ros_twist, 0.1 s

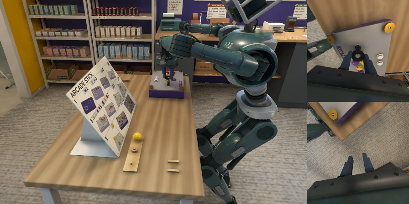R 311 -409 122, 0 0 -100, 92 -38 0, 29. L 399 -53 111, -9 -19 -98, 91 -42 0, 35. Base. Camera 373 1076 572, 9 -87 -49, -100 -10 0

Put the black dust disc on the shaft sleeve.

right_twist: {linear: {x: 0.000, y: 0.000, z: 0.000}, angular: {x: 0.00, y: 0.00, z: 0.00}}
right_gripper: {position: 0.029}
left_twist: {linear: {x: 0.001, y: 0.005, z: -0.021}, angular: {x: 0.00, y: 0.00, z: 0.00}}
left_gripper: {position: 0.029}
cmd_vel: {linear: {x: 0.000, y: 0.000}, angular: {z: 0.00}}
